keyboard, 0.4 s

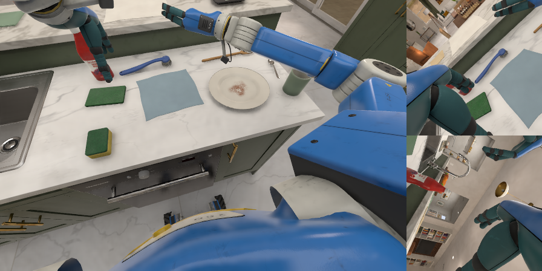R -66 225 583, -51 13 85, -82 -39 -43, 96, tips 15 -12 123, 21 106 124, 4 106 125. L -228 222 339, 0 100 0, 31 0 -95, 96, tips 15 12 123, 21 -106 124, 4 -106 125. Base. Camera 471, 0 86 51, 100 0 0

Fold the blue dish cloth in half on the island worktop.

R> a1 f40 w19 k37 e15 j8
